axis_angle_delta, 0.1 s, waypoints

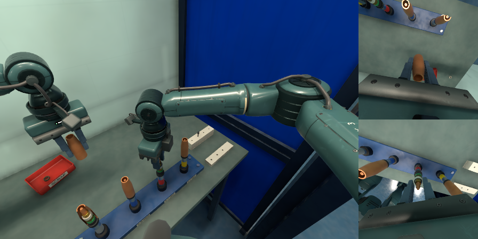R 423 20 177, 0 0 -100, 92 -40 0, 24. L 422 227 267, 1 0 -100, -58 82 -1, 27. Base. Camera 114 -9 597, 77 -9 -64, -11 -99 0

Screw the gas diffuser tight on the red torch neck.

right position: 0.0 0.0 0.1; gripper: 0.7
left position: -0.1 0.0 0.0; rotation: -0.11 0.22 0.97 0.4; gripper: 1.4
base: 0.0 0.0 0.0
